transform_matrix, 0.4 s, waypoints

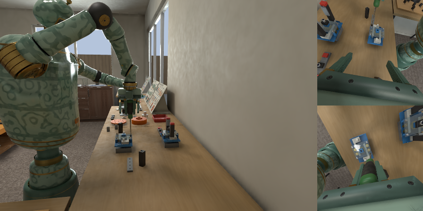R 413 8 989, -1 3 -100, 100 -4 -1, 29. L 397 241 940, 0 -71 -71, -100 0 0, 100. Base. Camera 455 -958 1216, 11 97 -20, 99 -11 1
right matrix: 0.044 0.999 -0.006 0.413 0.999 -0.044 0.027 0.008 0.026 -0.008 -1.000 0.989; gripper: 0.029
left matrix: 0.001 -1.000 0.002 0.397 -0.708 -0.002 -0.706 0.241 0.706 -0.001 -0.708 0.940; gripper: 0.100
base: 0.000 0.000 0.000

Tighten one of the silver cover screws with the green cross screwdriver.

right matrix: -0.664 0.748 -0.023 0.412 0.748 0.664 0.009 0.009 0.022 -0.011 -1.000 0.998; gripper: 0.000
left matrix: 0.001 -1.000 0.002 0.397 -0.708 -0.002 -0.706 0.242 0.706 -0.001 -0.708 0.940
